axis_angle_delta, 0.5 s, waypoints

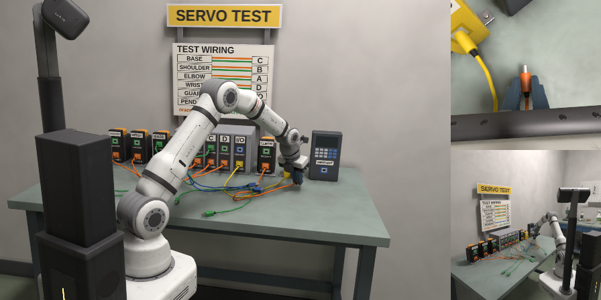R 724 -215 34, 42 -11 -90, -24 -97 0, 15. Base. Camera -670 -654 557, 84 47 -27, 49 -87 2

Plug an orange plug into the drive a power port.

position: -11.0 -10.9 2.7; rotation: -0.01 -0.01 -1.00 21.5; gripper: 0.0
base: 0.0 0.0 0.0
